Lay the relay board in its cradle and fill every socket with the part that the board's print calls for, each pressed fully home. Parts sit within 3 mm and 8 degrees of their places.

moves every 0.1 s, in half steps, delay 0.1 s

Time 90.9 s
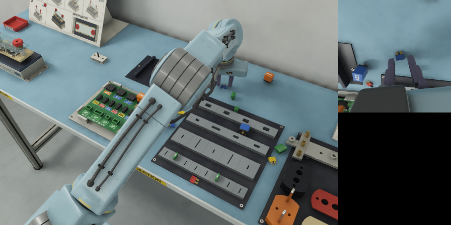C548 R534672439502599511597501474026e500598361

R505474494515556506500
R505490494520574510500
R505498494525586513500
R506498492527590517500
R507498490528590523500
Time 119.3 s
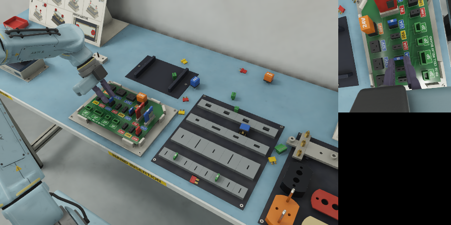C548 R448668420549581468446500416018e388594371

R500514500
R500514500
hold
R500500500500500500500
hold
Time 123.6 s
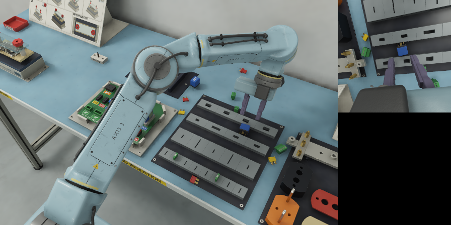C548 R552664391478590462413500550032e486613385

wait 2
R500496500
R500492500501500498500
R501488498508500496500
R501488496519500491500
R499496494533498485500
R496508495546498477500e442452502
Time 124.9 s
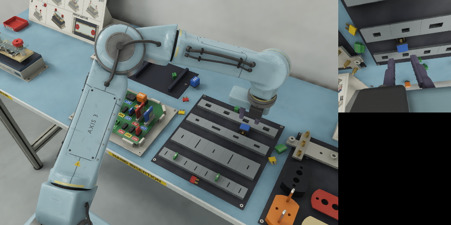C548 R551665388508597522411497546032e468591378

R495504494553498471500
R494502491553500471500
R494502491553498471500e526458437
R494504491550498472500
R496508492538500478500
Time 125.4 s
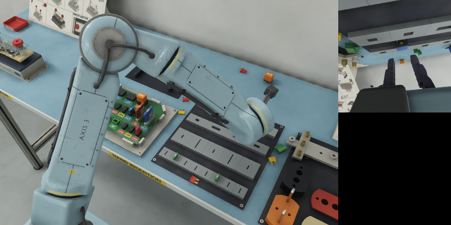C548 R550667385532567567410499544032e472580364

R496514495525500486500
R500512497512498494500
R501508498
hold
hold
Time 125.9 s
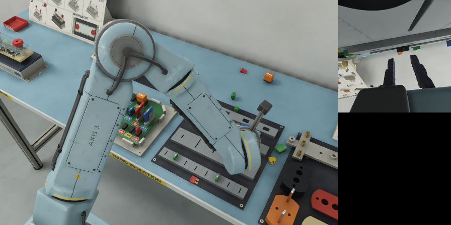C548 R549669384536557574410500543032e477582363

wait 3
R500494500
R499488502
R499486502494492498500
R500486503487480501500
R504492508479462502500
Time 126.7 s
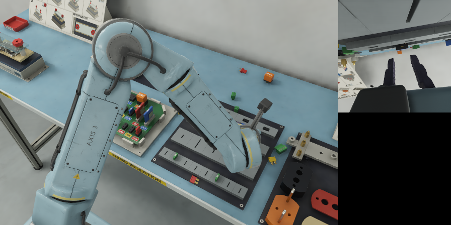C548 R549667385533559574408502539032e476580361

R506502512474446501500
R509508511475432504500
R509508511479426505500
R509506511487422508500
R508504513497418510500
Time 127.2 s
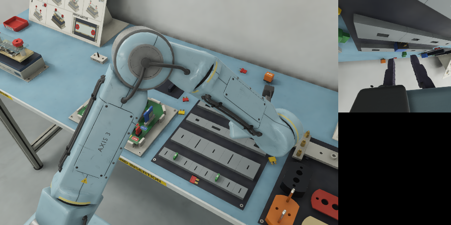C548 R551667388490574567402502482032e490586357

R507504510508418513500
R507502510516422516500
R507500510520434517500
R507500507521446515500
R502498504516466512500
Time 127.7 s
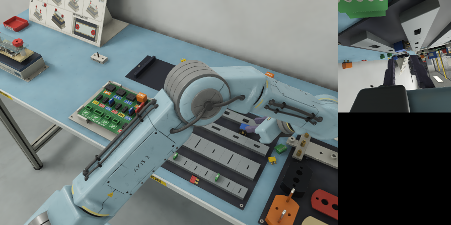C548 R553668391439563549436498423032e513603348

R502498501510484507500
R499498502505494504500
hold
hold
R500500500
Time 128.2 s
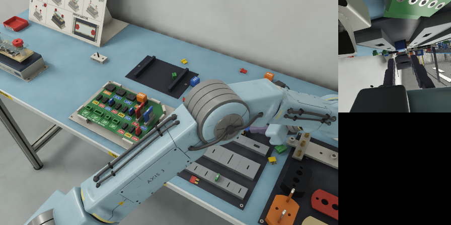C548 R553667391431557545446500416032e516607347

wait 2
R500500500500496497500
R497500500497490493500
R492500504494484491500
R488502506492480487500
R485508507494484488500
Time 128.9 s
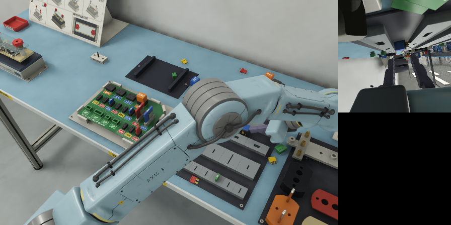C548 R552667392431563535455500411032e515607349

R483514507496490495500
R481518509498496499500
R482518512
R484514508
R488510506
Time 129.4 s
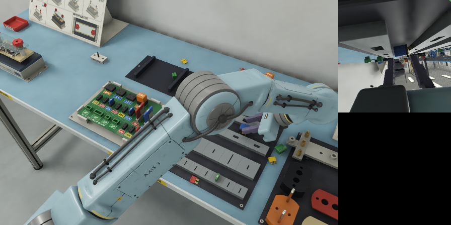C548 R547672394431565531459500409032e512605352

R493506500
R495504496
hold
hold
hold
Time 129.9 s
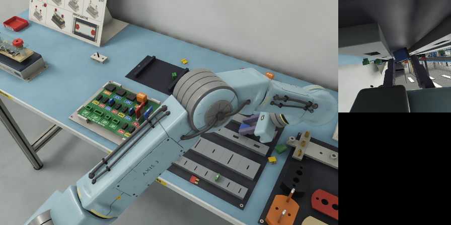C548 R546673394431565531459500409032e512605352

R500500500500500500468
hold
R500502500
hold
hold
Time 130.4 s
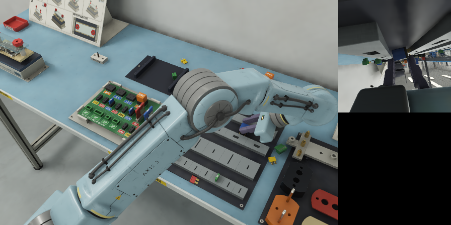C548 R546672394431565531459500409025e512605352

hold
hold
hold
R500492503
R502476501
R498444499498500499500
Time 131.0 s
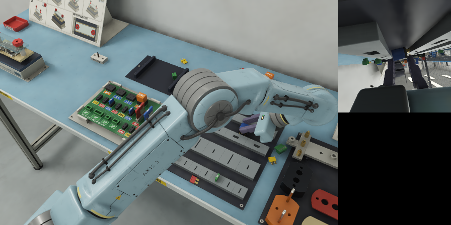C548 R546671394431565531459500409025e511604352

R491418499494502501500e474462496
R469406512479510502500e451450509
R445412525462518502500
R418436539441526500500
R404470547428534497500
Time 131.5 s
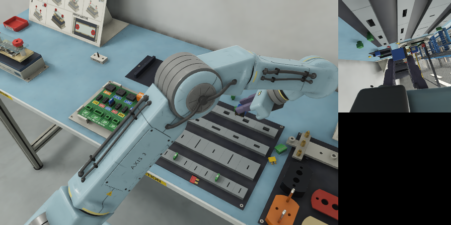C548 R538650397434571524450481415025e496591356

R396488548423538494500
R394494542425538491500
R392496540428540487500
R391498545428542483500
R391500545428544477500
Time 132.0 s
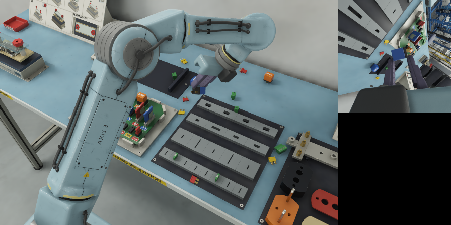C548 R509647409443582492424444468025e468586373

R391506545425546473500e396524563
R388508545425548468500
R388512545426546462500
R394522542433542459500
R408544535447534464500e434548541
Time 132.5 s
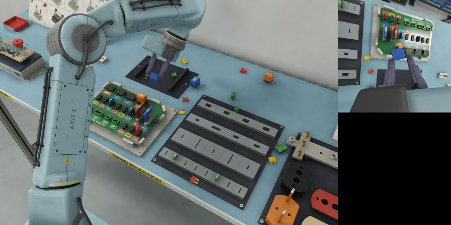C548 R479649421458580456411473537025e442595388

R434558524463524473500e451548534
R462560512479514485500e465544529
R481552506490508493500
R496532499
R501514498
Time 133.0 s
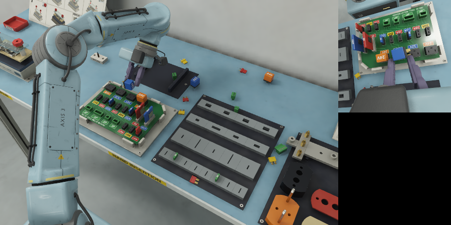C548 R466663425463574443416501555025e433605395

hold
hold
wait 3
R501502498
R501506498
R501508498
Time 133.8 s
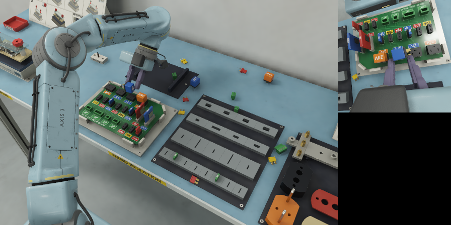C548 R466664425463574444416500555025e432606395

R501510498
R503510500
R502508501
R500504500
R501504498
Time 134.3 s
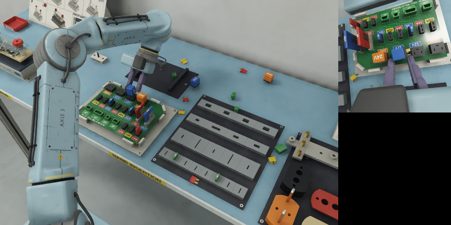C548 R467666425463574444416500555025e432607396

R501504498
R501504498
R500504500
R500506500
R500506500
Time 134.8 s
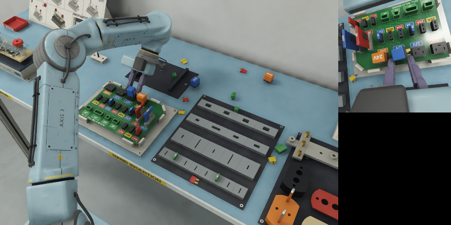C548 R467668424463574444416500555025e432608396

R500508500
R502510501
R502510501
R500508500
R500508500
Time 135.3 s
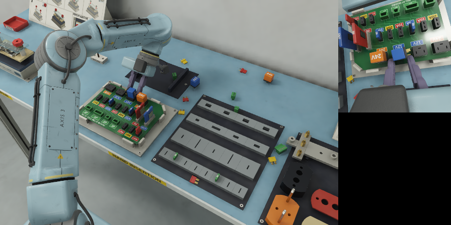C548 R467669424463574444416500555025e432609397

hold
hold
R500508500
R500510500
R500512500
hold
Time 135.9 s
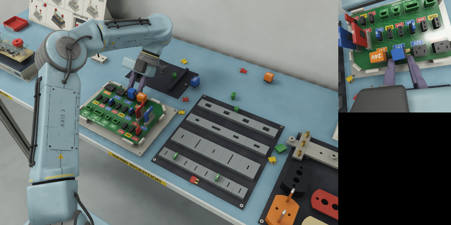C548 R467669424463574444416499555025e432609397

R500514500
hold
R501514498
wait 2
R500508500
R502504501501500496514
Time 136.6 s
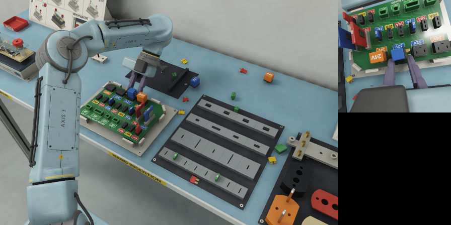C548 R467669424462574444416499555025e433609397

R502504501501500496506
hold
R500498500
R500496500
R500488500
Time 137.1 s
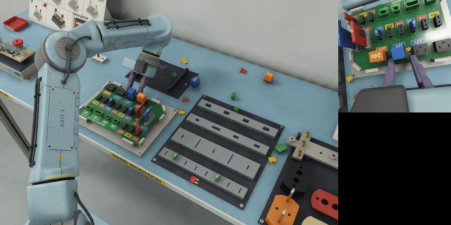C548 R468669425464574444416501555031e431609397

R502478501
R502456501502498501500
R500440500503496502469
R500448497511488505500
R498470499521476508500
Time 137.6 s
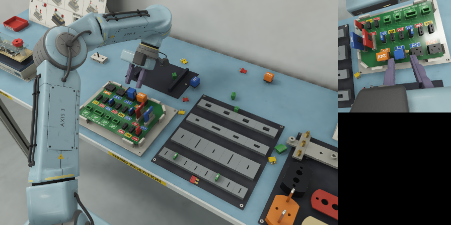C548 R468658425465576445414497551023e434601392

R492490497538456512500
R490500497552440517500
R490504497555426515500
R491502499559418510500
R488502499555414505500
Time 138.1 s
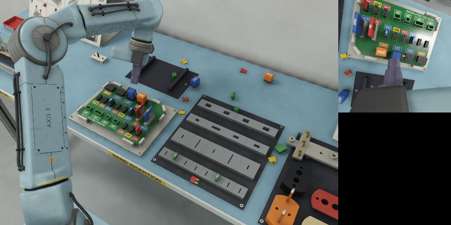C548 R466658424478591464403475497000e424589381

R490502500551410497500
R490502500545414493500
R493500500537424490500
R497504500525442489500
R498506499516462492500
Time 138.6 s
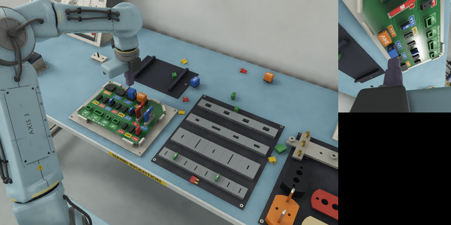C548 R463658424497600496436494424000e420575365

R498506499508482496500
hold
hold
hold
hold
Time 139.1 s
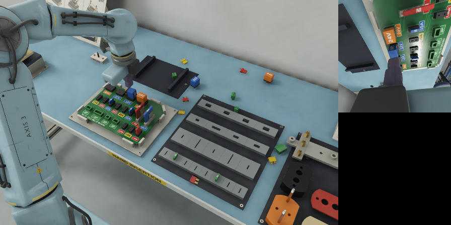C548 R463659424500600500445500416000e420573363

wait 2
R500504500
R500508500501500498500
R500510500
R500510500
R500510500
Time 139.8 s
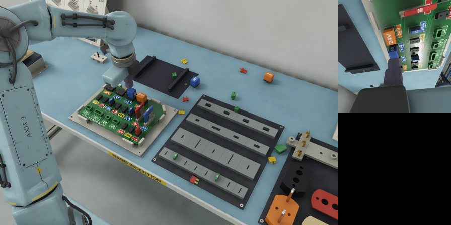C548 R463661424501600501445501416000e420574364

R500506500
R500506500
R500508500
R500508500
R500506500
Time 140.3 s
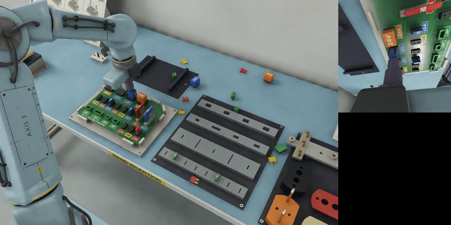C548 R463663424501600501445501416000e420575365

R500506500
hold
R500504500
R500506500
R502508501
R502510501
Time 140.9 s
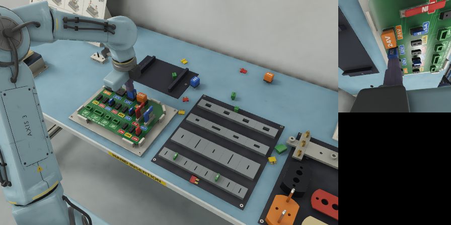C548 R463664424500600501445501416000e420575365

R502512501
R502516501
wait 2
R502510501
R500504500
R500502500
R502502501
R502496504
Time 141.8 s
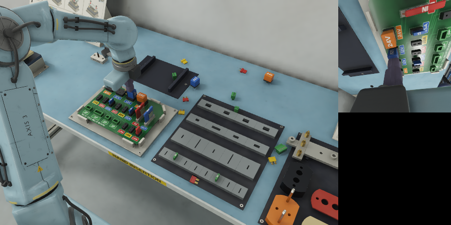C548 R463664424500600501445501416000e420575365

R504490505
R512484504
R528484505500502500531
R557488517500506500500
R585496526500508500500
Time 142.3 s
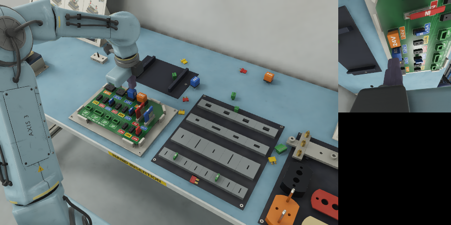C548 R467661425500600501445501417006e423576367

R607504536500510500500
R617508540500510500500
R624510540500510500500
R625508538500512500500
R615506536500510500500
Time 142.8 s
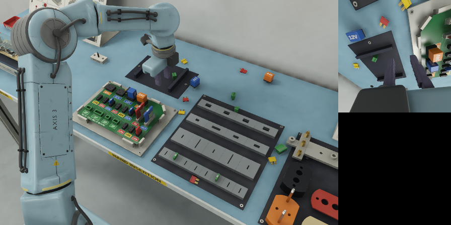C548 R497662435500600500437500422031e444589382

R597506533500508500500
R567508526502506501500
R542508518501504498500
R517504510501502498500
hold
